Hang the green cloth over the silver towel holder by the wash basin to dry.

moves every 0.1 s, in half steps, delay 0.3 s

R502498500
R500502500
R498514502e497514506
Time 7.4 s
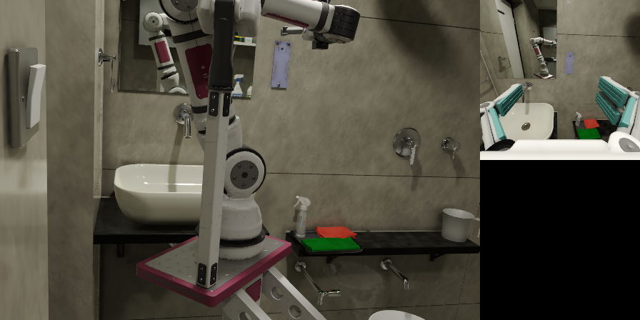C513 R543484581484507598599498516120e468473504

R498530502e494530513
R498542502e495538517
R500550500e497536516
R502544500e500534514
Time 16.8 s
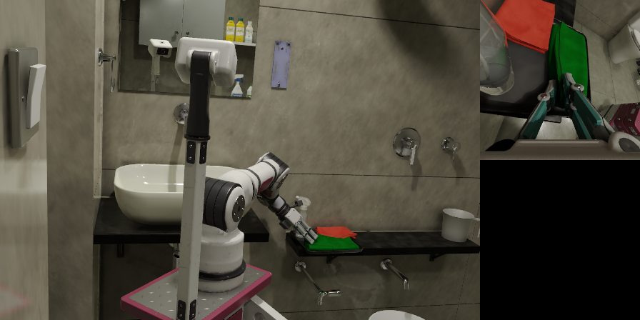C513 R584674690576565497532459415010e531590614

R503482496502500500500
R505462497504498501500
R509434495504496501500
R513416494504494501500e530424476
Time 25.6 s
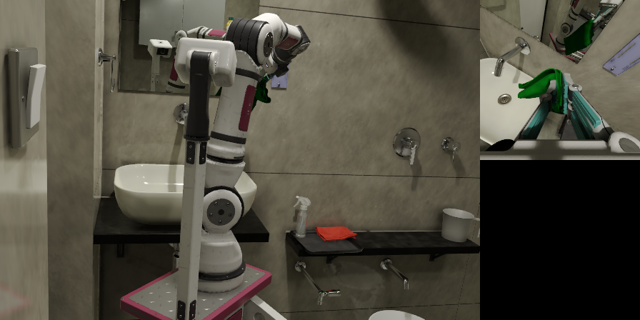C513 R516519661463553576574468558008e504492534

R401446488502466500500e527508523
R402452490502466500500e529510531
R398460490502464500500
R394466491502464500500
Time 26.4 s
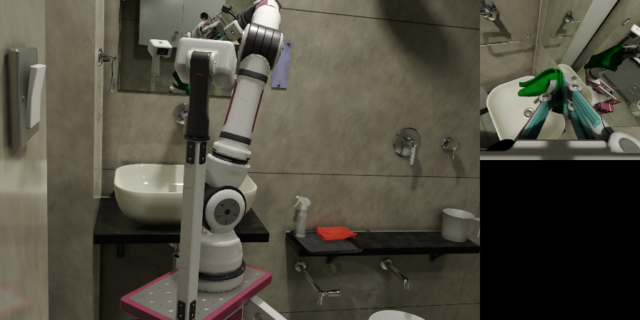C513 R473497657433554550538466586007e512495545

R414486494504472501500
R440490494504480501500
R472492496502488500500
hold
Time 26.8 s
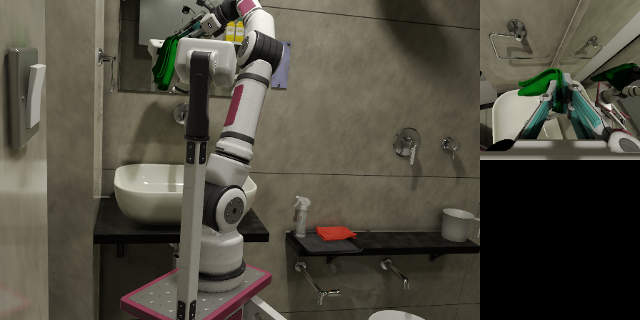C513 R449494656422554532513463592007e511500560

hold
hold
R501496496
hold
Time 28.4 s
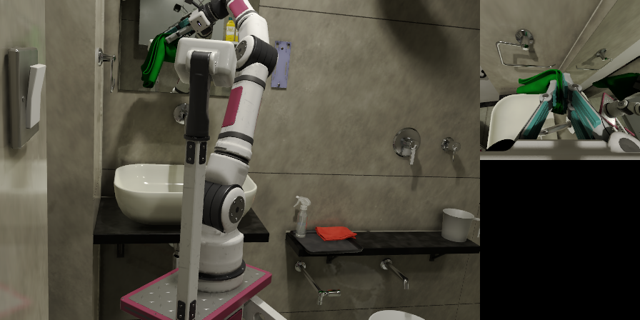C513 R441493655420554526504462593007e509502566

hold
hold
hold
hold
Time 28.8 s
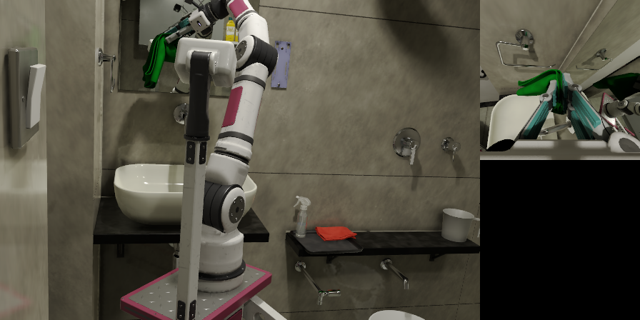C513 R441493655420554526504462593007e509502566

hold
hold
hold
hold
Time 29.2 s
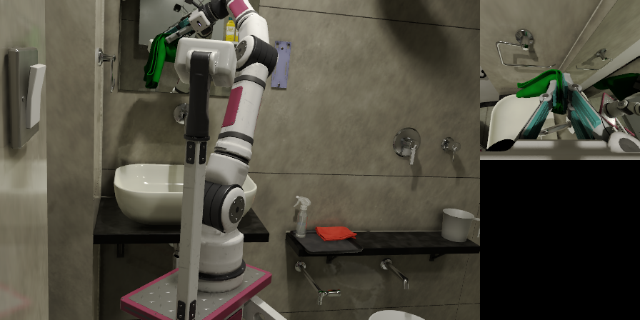C513 R441493655420554526504462593007e509502566

R485496495500498502500
R465496492501496504500
R441496489501496506500e491500505
R423492486501496508500e485500506
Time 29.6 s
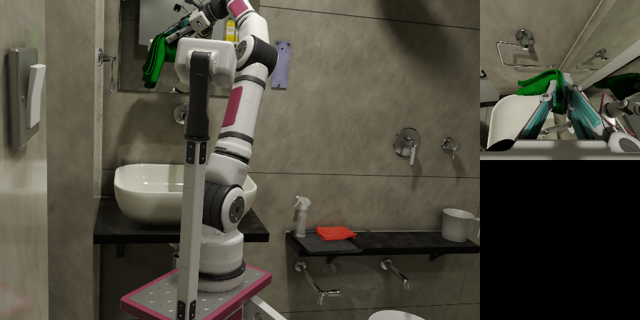C513 R441493655420554526504462593007e509502566

R417492487501496508500e478500509
R417492487501496508500e476500508
R417492487501496508500e474504512
R417492487501496508500
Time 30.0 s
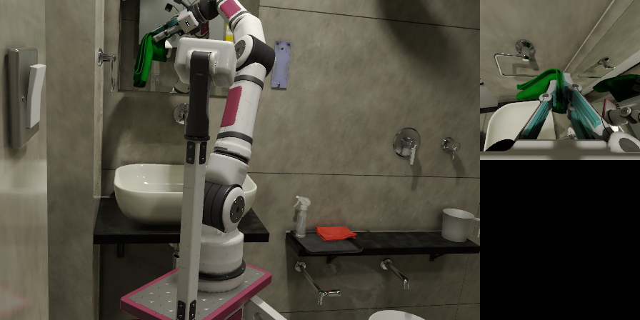C513 R428493654417550524504463593007e507502567

R417492487500496510500
R421494487502496511500
R437508488501496504500
R457522491
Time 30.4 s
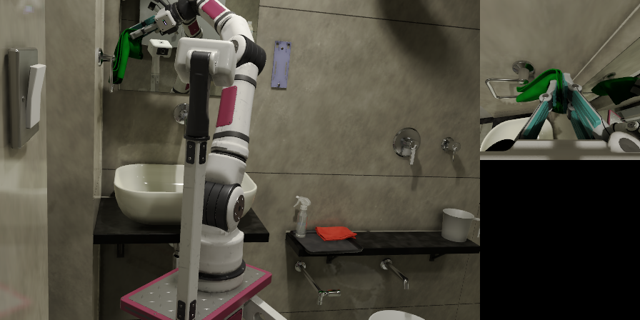C513 R410492651413545521503463593007e501503570

R477538494501502496500
R494548497501504492500
R503552494500504490500
R505552493498504489500
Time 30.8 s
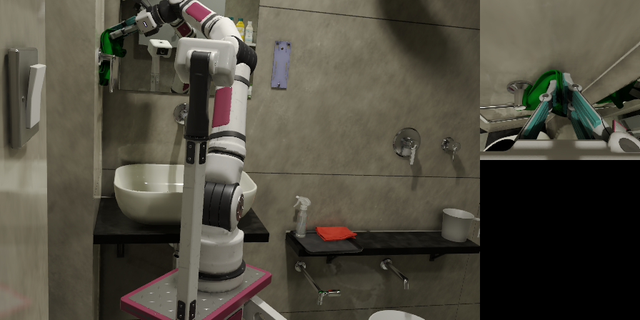C513 R395494649411542519502463593007e496504572

R507550493498502489500e510496489
R509550493498502489500e509496491
R511548496495502491500e508496491
R511544494495502493500e505498493
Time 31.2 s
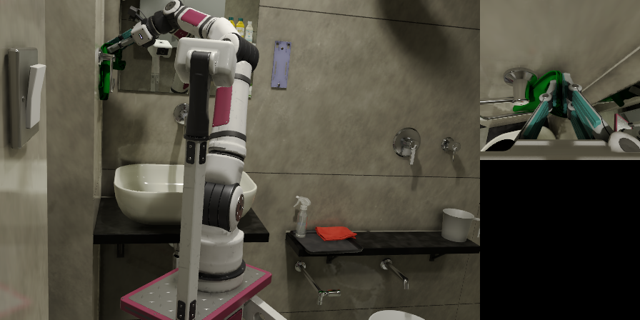C513 R395506649415548522503463593007e497501568

R519540497492500497500e513500496
R523534496489498502500e522502502
R527532496489498508500e532506505
R529530495488496510500
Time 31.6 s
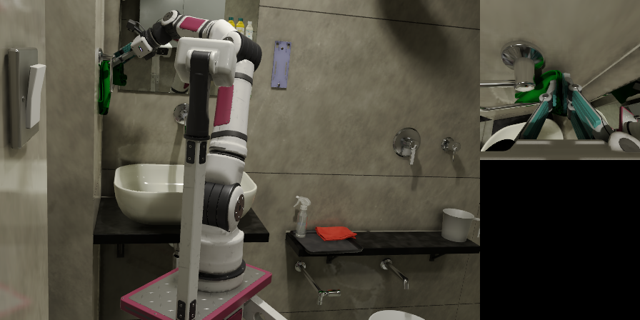C513 R397518648419554523503465594007e498501566

R528528492486496512500
R524526492486496514500
R515528492489496517500
R512528490491494519500
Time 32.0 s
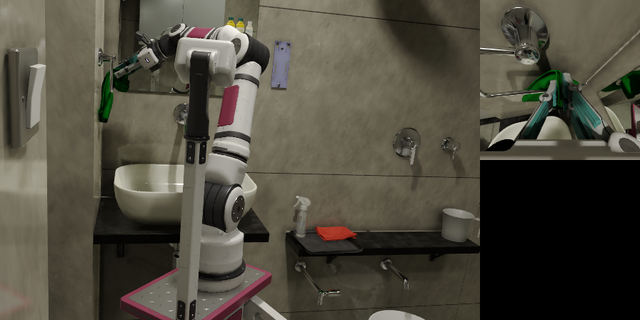C513 R402526647416551517504473596007e504501566

R508528489489496518500
R506528489489496518500
R502528488491496521500
R504528488491496521500
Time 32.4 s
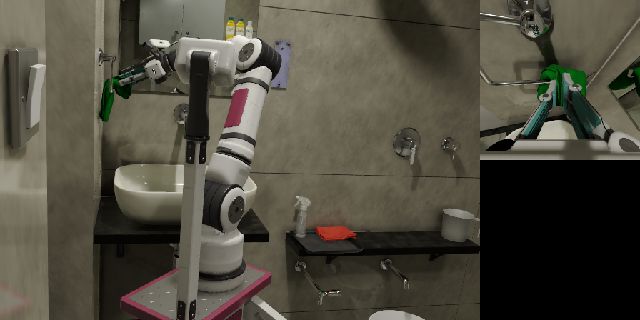C513 R405532646410542511504482598007e513505569

R504522488491496517500e543540533
R503514492494498511500e532530525
R501506494e514516512
hold
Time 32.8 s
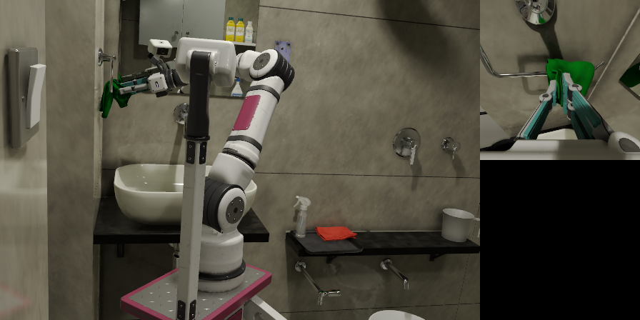C513 R406539644404528506503489599007e523512576

R500496498
hold
hold
R500496498500500500509
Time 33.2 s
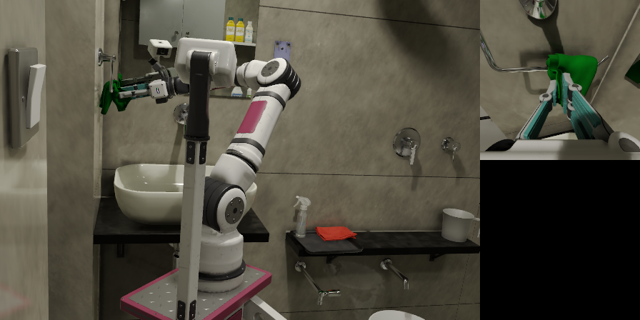C513 R406542643403524505503492600007e527516579

hold
hold
hold
R502496498500500500512
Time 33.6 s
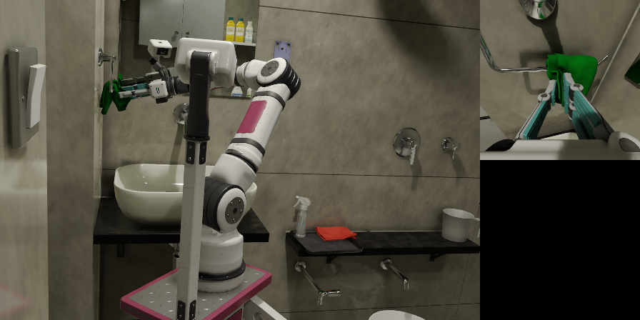C513 R406541643403524505503492600016e527516579

hold
hold
hold
R501496496500500500514
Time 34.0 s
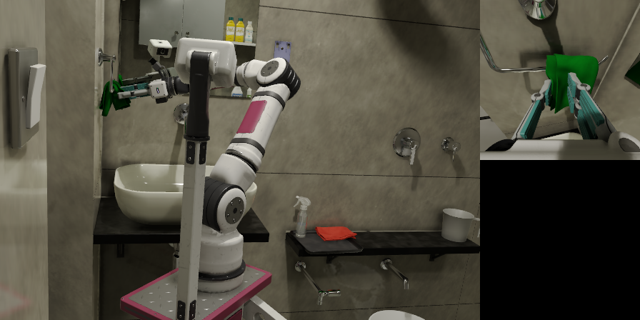C513 R406541643403524505503492600029e527516579

hold
hold
hold
R502496498500500502510
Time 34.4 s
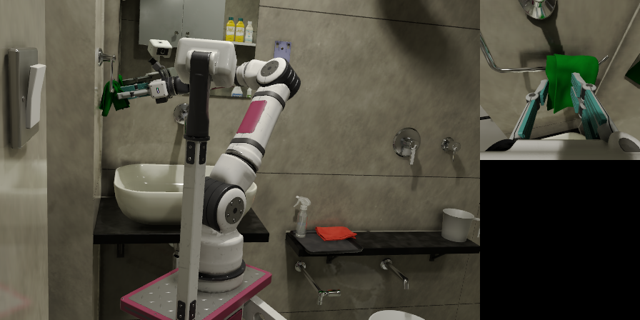C513 R406541643403524505503492600043e527516579

hold
R502496498500500500500
hold
hold
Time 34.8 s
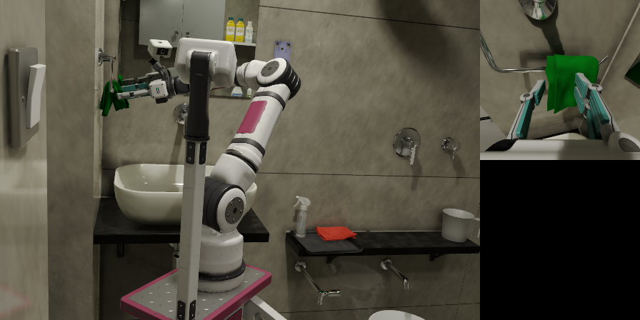C513 R406541643403523505503493600053e527516579

R511494498
R524492500500500500504
R540486502500500498500
R552480504499500496507
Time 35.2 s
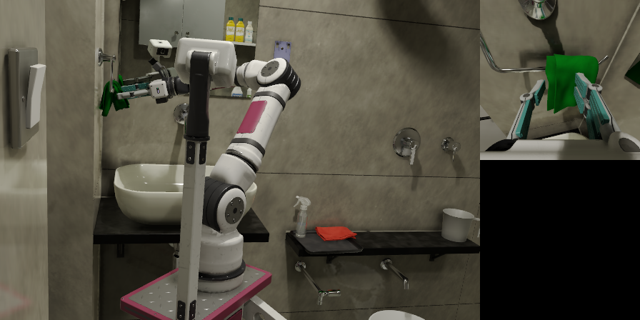C513 R407541643403524505503493600053e527516579

R558470505497502491500
R562462506496504487503
R564450508495504483500
R565440512493506479504
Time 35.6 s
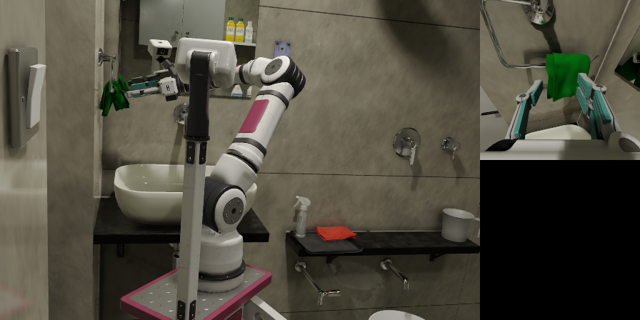C513 R416539645404526505504493600061e530514575

R567434515492506474500
R567434513492506474500
R557444511493506479500
R541456509494504485500
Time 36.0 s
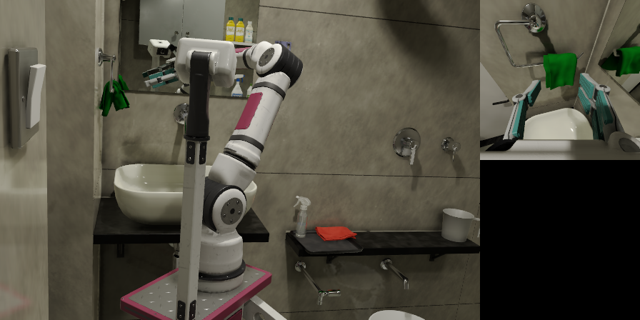C513 R430528647408539508507497600068e526506565

R519476505497502491500
R506490501501500496505
hold
hold
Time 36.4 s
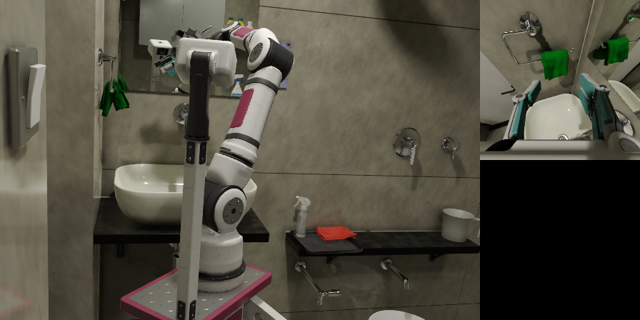C513 R441518650415552509511501599068e519503563

R502496498500500500497
hold
hold
hold
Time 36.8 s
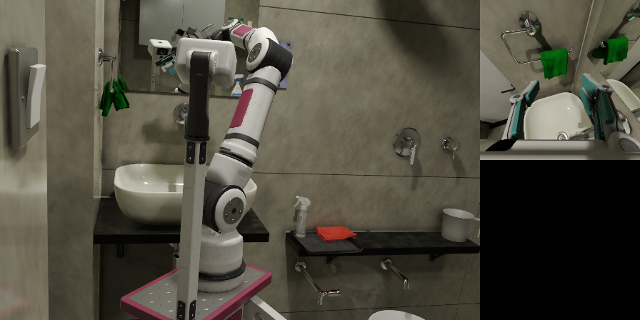C513 R441518650416553509511500599072e519503563

hold
hold
hold
hold
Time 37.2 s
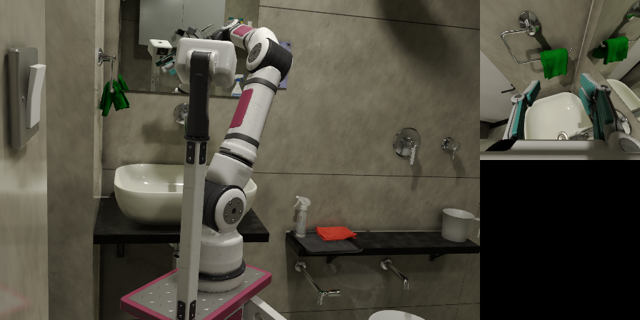C513 R441518650416553509511500599070e519503564

hold
hold
hold
hold
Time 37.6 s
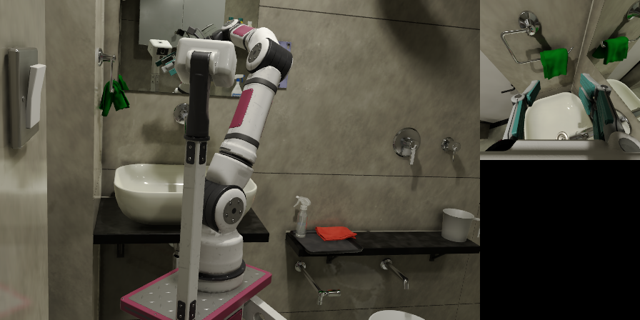C513 R441518650416553509511500599070e519503564

done
